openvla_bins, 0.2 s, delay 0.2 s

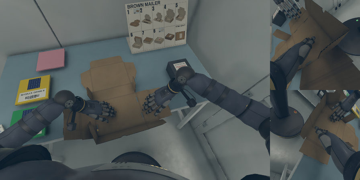R 152 81 678, 28 44 85, -93 35 13, 28, tips 56 104 74, 27 141 100, 4 153 102, -18 145 97, -40 122 85. L -208 146 687, -23 54 81, -94 8 -33, 30, tips 56 -104 74, 26 -143 97, 4 -153 102, -18 -145 98, -39 -123 85. Base. Head 7 58. Camera 1476, 0 -53 -85

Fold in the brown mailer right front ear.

163 129 125 128 128 128 77 128 128 128 128 128 128 128 128 128 128 128 128 128 128 128 128 128 128 128 128 128 39 128 128 128 128 128 128 128 128 128 128 128 128 128 128 128 128 128 128 128 128
